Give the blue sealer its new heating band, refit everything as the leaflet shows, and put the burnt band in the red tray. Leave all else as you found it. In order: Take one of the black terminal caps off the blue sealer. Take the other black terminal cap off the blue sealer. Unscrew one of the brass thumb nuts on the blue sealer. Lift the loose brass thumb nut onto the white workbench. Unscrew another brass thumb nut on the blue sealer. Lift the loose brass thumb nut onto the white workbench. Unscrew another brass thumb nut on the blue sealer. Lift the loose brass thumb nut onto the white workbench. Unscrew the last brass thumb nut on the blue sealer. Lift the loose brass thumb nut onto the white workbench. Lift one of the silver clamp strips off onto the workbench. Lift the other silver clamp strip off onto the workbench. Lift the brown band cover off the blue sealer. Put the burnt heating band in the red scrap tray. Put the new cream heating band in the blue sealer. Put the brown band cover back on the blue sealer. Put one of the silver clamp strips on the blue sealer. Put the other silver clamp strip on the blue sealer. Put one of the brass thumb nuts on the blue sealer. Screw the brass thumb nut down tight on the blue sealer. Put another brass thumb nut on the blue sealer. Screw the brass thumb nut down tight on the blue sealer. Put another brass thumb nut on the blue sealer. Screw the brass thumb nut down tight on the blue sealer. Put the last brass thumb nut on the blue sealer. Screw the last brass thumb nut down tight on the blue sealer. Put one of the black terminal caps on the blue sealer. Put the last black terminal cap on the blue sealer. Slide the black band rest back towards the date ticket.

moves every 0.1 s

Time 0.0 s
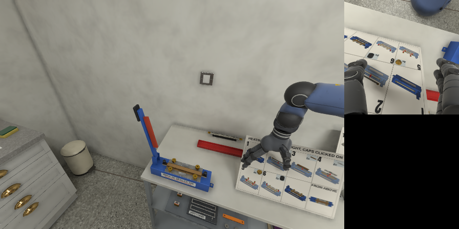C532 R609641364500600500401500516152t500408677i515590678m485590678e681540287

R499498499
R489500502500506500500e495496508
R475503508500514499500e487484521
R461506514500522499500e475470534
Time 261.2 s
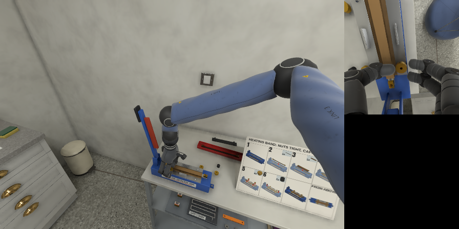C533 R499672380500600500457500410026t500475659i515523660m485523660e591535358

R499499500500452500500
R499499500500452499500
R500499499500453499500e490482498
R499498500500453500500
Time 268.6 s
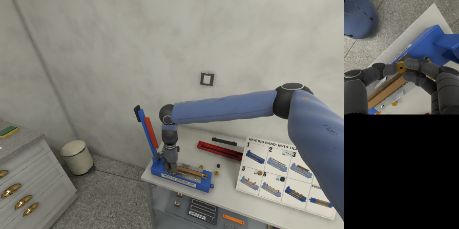C533 R498671380500600500459500591012t500480659i515514660m485514661e598554358

R499500498500484500500t500498500i500502500m500502500
R499500498500471500500t500496500i500503500m500504500e498491500
R499499499500458500500t500495500i500504500m500505500
R499498499500453500500t500496500i500508500m500508500
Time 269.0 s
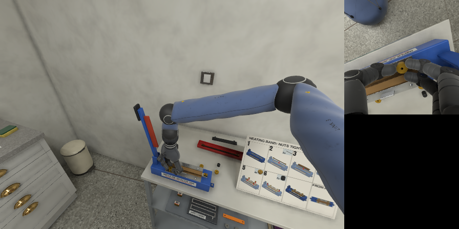C533 R499670380500600500425500566018t500476659i515517661m485517661e597548358

R499497500500452500500t500498500i500506500e493485501
R499499499500452499500m500504499
R499499499500452500500t500501500
R499500499500453500500e494488500
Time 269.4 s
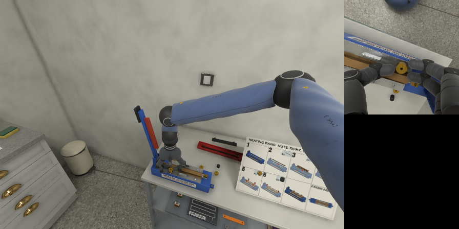C533 R499673380500600500400500496026t500475659i515523661m485523660e595545358

R499498500500453500500
R499499499500453500500e493484499
R499499499500452500500
R499498499500453500500
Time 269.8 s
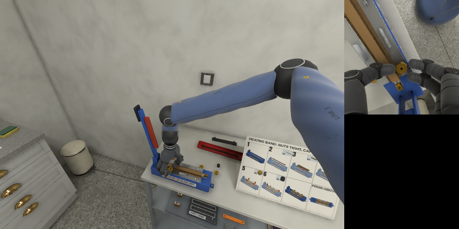C533 R498671380500600500428500430025t500475659i515523661m485523660e592535358

R500498500500453500500e491482499
R499499500500453500500
R498498500500453499500
R499499499500453499500
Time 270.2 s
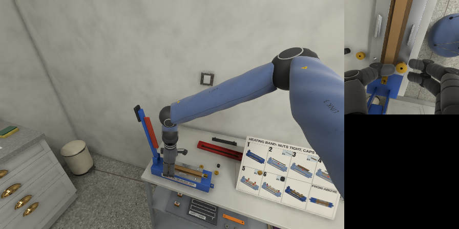C533 R498672380500600500494500400025t500476659i515523661m485523660e587528358

R499498500500453500500e491482498
R500499499500452500500
R499498499500452500500
R499499499500451500500e488485498
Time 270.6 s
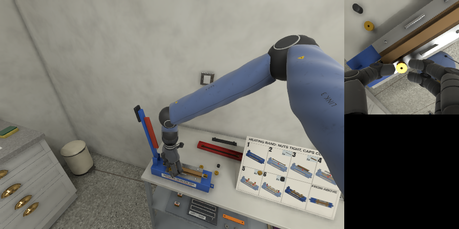C533 R499672380500600500563500422025t500476659i515523661m485523660e582520357

R499499500500450500500
R499499499500451500500e484483497
R499498499500451500500
R499498499500450500500
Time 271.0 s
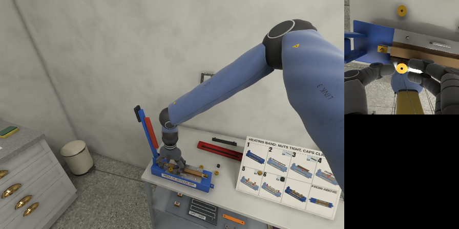C533 R499672380500600500599500488025t500476659i515523661m485523660e575512355

R499499499500451500500e482484496
R499499499500451500500
R499498499500451500500
R499498500500451500500
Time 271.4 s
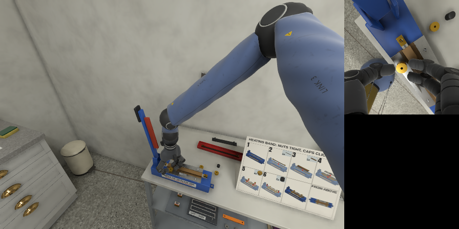C533 R499672380500600500585500553025t500476659i515523661m485523660e567504353

R499499500500451500500e477486494
R499499500500466499500
R499498499500487499500
hold
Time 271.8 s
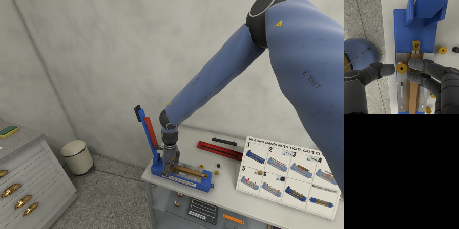C533 R499672380500600500541500591025t500476659i515523661m485523660e559498351

hold
R499499499500500500500t500502500i500498500m500498500
R499499499t500506500i500494500m500495500
hold
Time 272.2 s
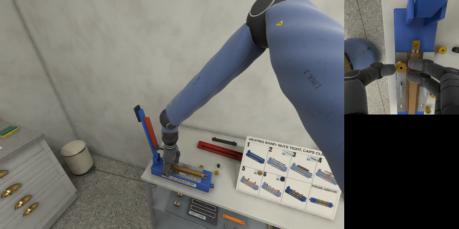C533 R499672380500600500540500591021t500478659i515521661m485521660e559498351

Ri500494500m500495500
Rt500498499i500494499m500495500
Rt500498499i500494499m500495500
Ri500494499m500495500
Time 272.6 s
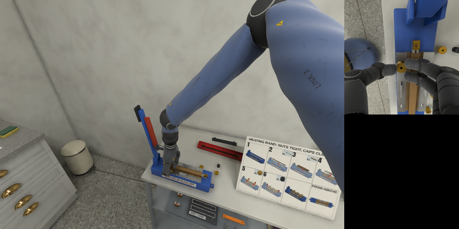C533 R499672380500600500541500591014t500478659i515514660m485515660e560498351

Ri500499500m500495500
Ri500501500m500495500
Rt500503499i500498499m500499499
Rt500506498i500496498m500497497
Rt500508497i500494497m500495496
R499499499500501500500t500506497m500495497
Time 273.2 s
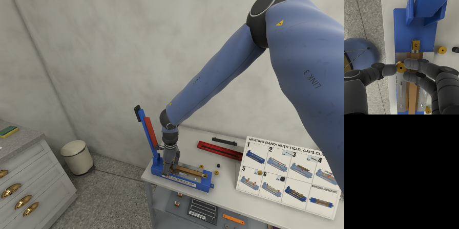C533 R499672380500600500541500591012t500479658i515513660m485514661e560498351

R499499499500515500500i500495497m500495497
R498499499500535500500e525521509
R498499499500546501500i500494497e538533512
R499500499500549501500t500506497m500494497
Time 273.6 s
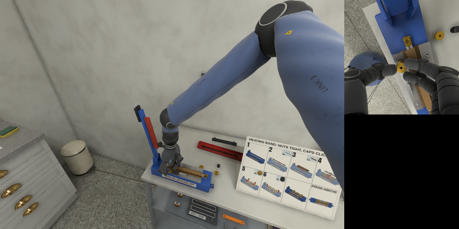C533 R499672380500600500576500565012t500479658i515514660m485514661e570506354

R499500499500550500500t500507496i500493496m500493496
R498499499500550499500m500494497
R498499499500549500500
R498500499501549500500e515520504
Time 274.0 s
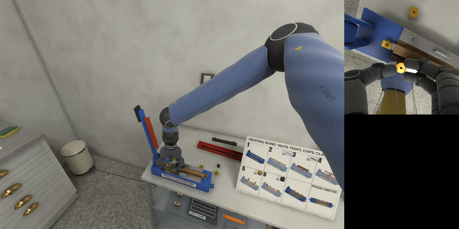C533 R499672380500600500600500494012t500479658i515513660m485514661e579515356

R498500499500549500500
R498499500500549500500
R498500500500549500500e513519503
R498500500500549500500
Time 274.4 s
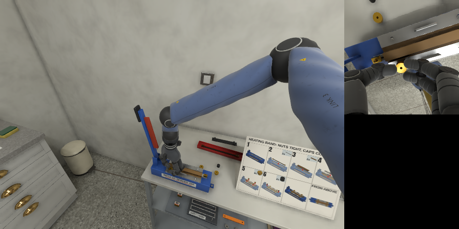C533 R499672380500600500569500427012t500479658i515513660m485514661e585523357

R498500500500550500500
R499500500500549500500
R499500500500549500500e509519502
R499500500500550500500
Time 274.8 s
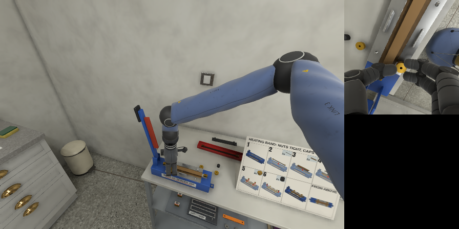C533 R498672380500600500499500400012t500479658i515513660m485514661e590532358

R499500500500549500500
R499500500500548500500e504515501
R499500500500545500500e502506500
R499500500500543499500
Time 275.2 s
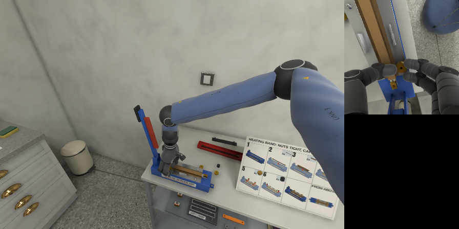C533 R498671380499600500432500426012t500479658i515513660m485514661e592537358

R500500500500543499500
R500500499500545500500e508515500
R500500499501546500500
R500500499501547500500
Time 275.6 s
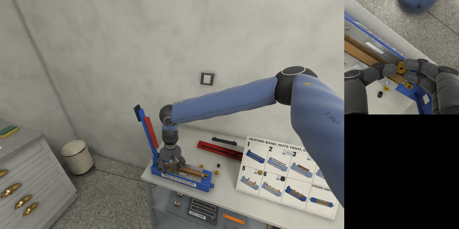C533 R498671380500600500401500486012t500479658i515512660m485516661e595543358

R499499500500547500500e507517500
R500499501499547500500i500497498m500490495
R499499501500547500500t500507497i500497499m500488495
R500499501500547500500e505514499
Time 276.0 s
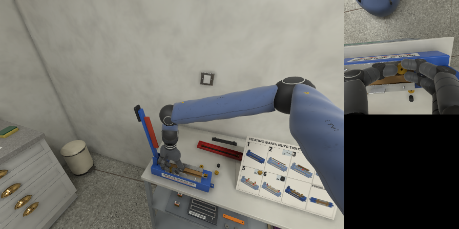C533 R498671380500600500417500556009t500480658i515508658m485517662e598551358

R500499501500548500500
R500499501500540499500i500501500m500488495
R501498501500521500500
R501498501500506500500t500507496i500505502m500487493
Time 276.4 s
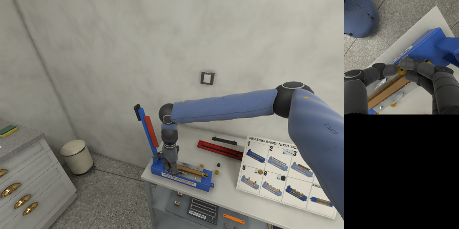C533 R498670380500600500458500591008t500481658i515504657m485518663e599554358

hold
hold
R501499501500515500500e498484500
R501499501500527500500e493468500
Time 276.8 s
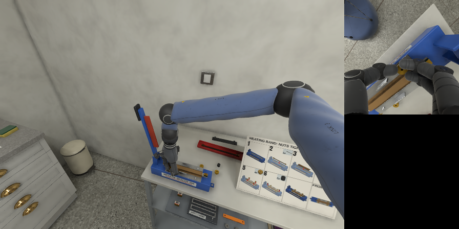C533 R498670380500600500467500594007t500481658i515504657m485518663e598551358

R501498501500519500500i500507504m500485491
Re498492500
Rt500506497m500487492
hold
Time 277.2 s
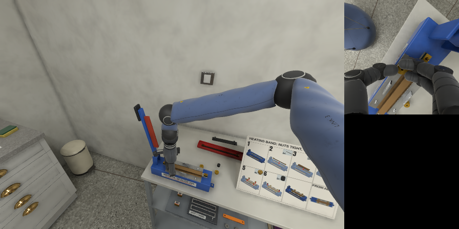C533 R498671380500600500483500599006t500482658i515503657m485518663e596545358

Rt500505498i500506504m500490495
Rt500502499i500502501m500496498
Rt500499500i500501500m500501500
Rt500497500i500503500m500502500
Rt500496500i500504500m500504500
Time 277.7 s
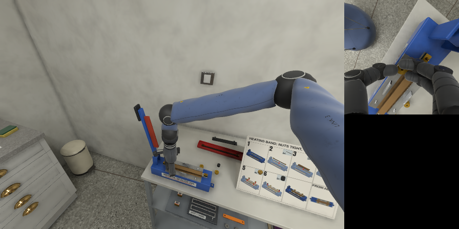C533 R498671380500600500483500599007t500481658i515503657m485518663e596545358

Rt500495500i500506500m500505500
Rt500492500i500519502m500507498
R500498499500500500500t500496501i500520503m500505498
Ri500515503m500502498
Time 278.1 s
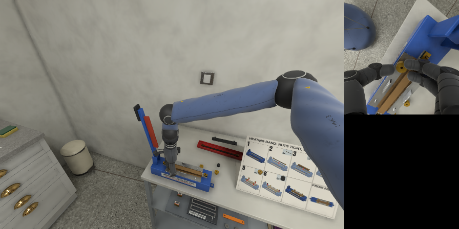C533 R499670380500600500484500599025t500473658i515517657m485525661e596545358

Ri500508503
hold
hold
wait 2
R499496499
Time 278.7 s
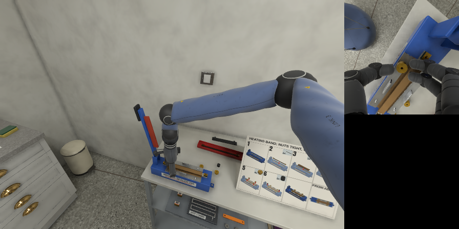C533 R499670380500600500483500599029t500474659i515525660m485525660e596545358

R499488499500497500500
R499479502500492500500
R501476516500483500500
R504479532500475500500
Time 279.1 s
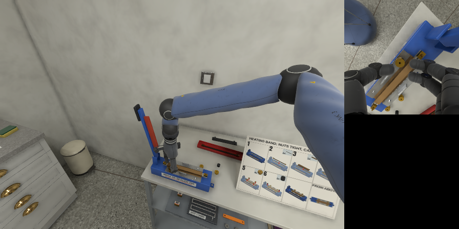C533 R499663383500600500470500595029t500474659i515525660m485525660e596540358

R506487544500473499500e491484500
R507496551500473499500e485489502
R507504552500472500500e484495503
R507512545500471500500e484501504
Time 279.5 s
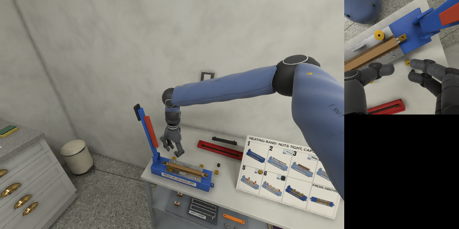C533 R502661404500600499433501574029t500474659i515525660m485525660e591534358

R504528527501472500500e484513506
R500544509502474500500e488522506
R500545500502478500500e491523505
R499535498501483500500e492520504
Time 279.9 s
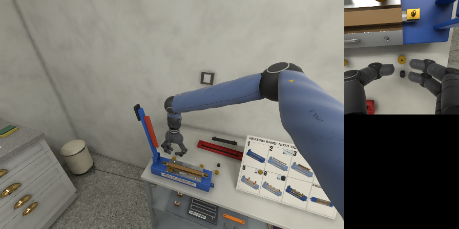C533 R504677412500600499409500542029t500474659i515525660m485525660e585540360

R499519497501490500500e496511502
hold
hold
R499499499
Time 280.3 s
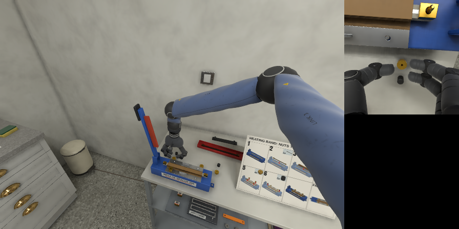C533 R504682412500600500406500534029t500474659i515525660m485525660e584542361

R499501500
R499507499
R499512498
R499509498
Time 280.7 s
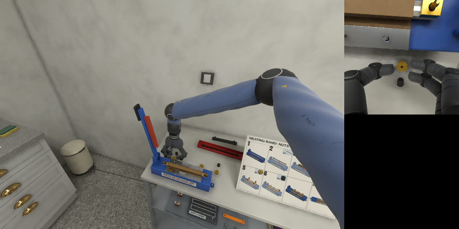C533 R504685412500600500406500534029t500474659i515525660m485525660e583545361

hold
hold
hold
Rt500507500i500495500m500495500
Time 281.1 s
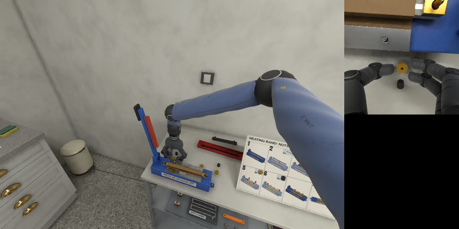C533 R504686411500600500406500534028t500474659i515525660m485525660e583545361

hold
Ri500495500m500495500
Rt500503500i500495500m500495500
Rt500502500i500495500m500495500
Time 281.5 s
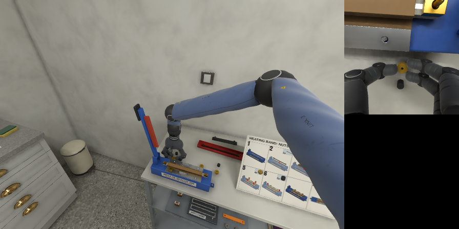C533 R504686411500600500406500534015t500481659i515519660m485518660e583545361

Rt500502500i500495500m500495500
Rt500503500i500495500m500495500
Rt500499500i500495500m500500499
Ri500495500m500500499
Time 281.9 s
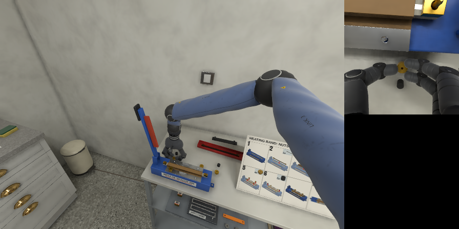C533 R504686412500600500406500534012t500481660i515514661m485516661e583545361

Rt500503497i500498498m500497498
R499498500t500506496i500498497m500495498
Rt500505498i500499498m500496499
Rt500505498m500495498
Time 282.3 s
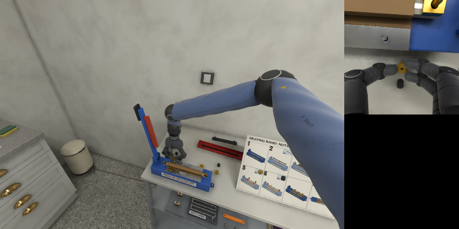C533 R504686412500600500406500534012t500481659i515514660m485517661e583545361

R499497499i500497499
R499496499t500505497m500494497
R499495499
R499491499500498500500i500497498
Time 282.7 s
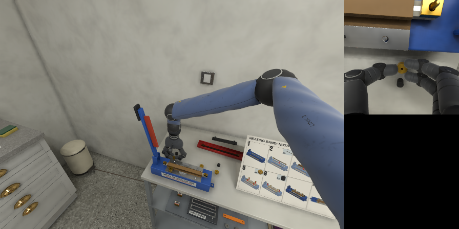C533 R504685411500600500406500534012t500481659i515514660m485517661e583544361

R499486499500494500500
R499477499500483500500
R499467500500466499500e493465496
R500461499500455499500t500506497m500493496e489455494
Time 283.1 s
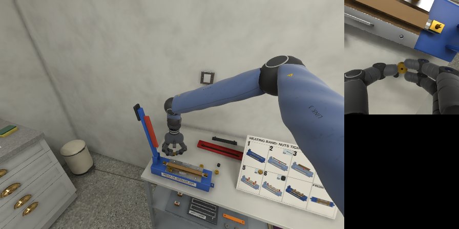C533 R503673411500600501400500496012t500481659i515514660m485517661e583534359

R500460498499451500500i500496498e490455492
R502463495499449500500t500507497i500495498m500492496e493457490
R507469492500449500500t500507496e496460489
R513476488500450499500e500463488
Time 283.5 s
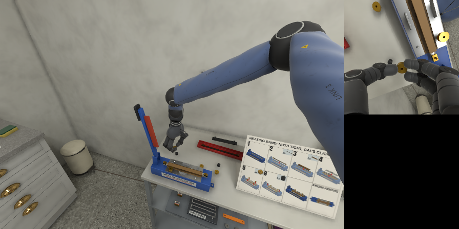C533 R506659409500600501432500427011t500481659i515513660m485516661e581514355

R518482483499449499500e503467487
R521488478499449500500e506469486
R525493475499449500500
R527496473500450500500
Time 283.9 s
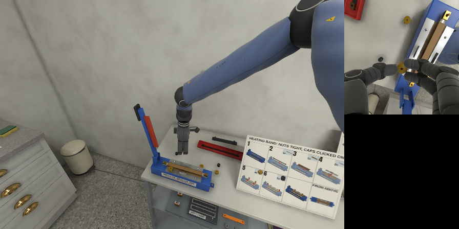C533 R517655399500600500504500400011t500481659i515513660m485516661e583498348

R524499475500451500500e505478488
R520499477499451499500e498478489
R512498481499451499500e492482491
R506498486499449500500e487484493
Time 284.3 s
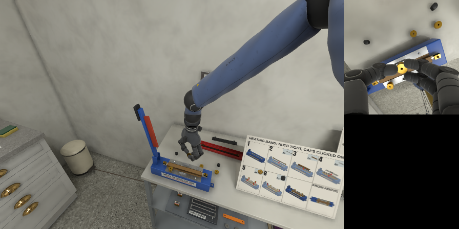C533 R524655390500600500573500431011t500481659i515513660m485516661e583487343

R496498492500449500500e479487496
R487498497500449500500e470490499
R477500503500450499500e464495502
R468499509500450499500e462501504
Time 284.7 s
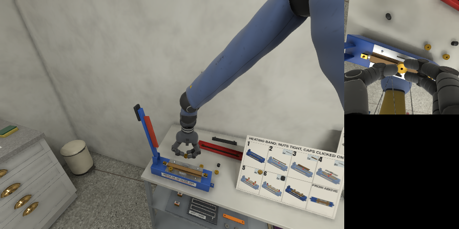C533 R518655390500600500600500503011t500481659i515513660m485516661e570482341

R466503510499450500500e466507506
R469506510500451500500i500496498m500491495e471511508
R476511507500455500500e483517511
R485515505500461500500e502525515
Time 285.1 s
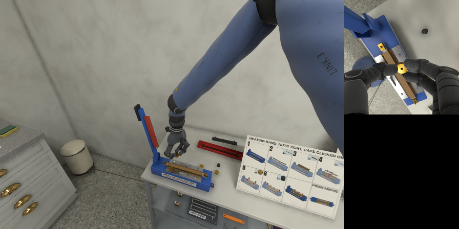C533 R506659394501600499573500569011t500481659i515513660m485516660e557485344

R492513502500471501500e512525514
R497506500501486501500e508515508
R499500499501497500500e502506503
Rt500506497i500497499m500492496e500504502
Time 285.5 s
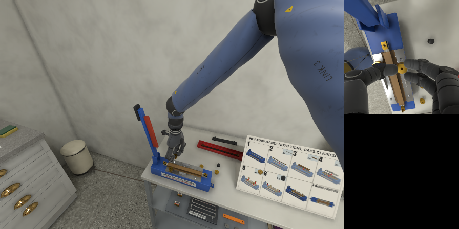C533 R505662395500600500558500581011t500481659i515513660m485516660e560491347

hold
R497501499
R495505499e503512506
R495508499e507517508
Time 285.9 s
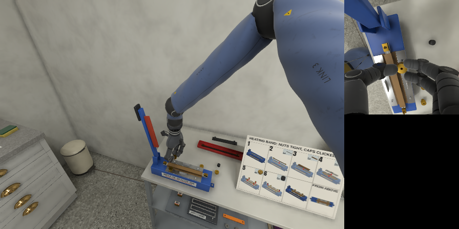C533 R504664395500600500558500581011t500481659i515513660m485516660e561493348

R497509499e508517508
R499508498e508516508
R499505498e509515507
R499504499e509514506
